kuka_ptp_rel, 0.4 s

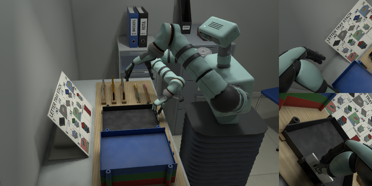R joints 90 40 -89 138 73 -113 144, 367 -28 63, 5 -2 -100, 97 24 5, 0, tips 15 36 105, 18 46 105, 6 44 105. L joints 123 80 -67 96 133 -115 84, 498 252 447, 0 0 -100, -100 0 0, 81, tips 13 10 103, 18 -89 104, 3 -90 105. Torso joints 211. Base. Camera 564 1072 888, -7 -85 -53, -100 6 3

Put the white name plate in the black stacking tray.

R: PTP_REL {A1 -0.44, A2 -0.10, A3 -0.32, A4 -0.13, A5 -0.50, A6 -0.14, A7 0.28}
R: GRIP(0.5)
L: PTP_REL {A1 -0.01, A2 -0.05, A3 -0.01, A4 -0.06, A5 -0.03, A6 0.01, A7 -0.02}
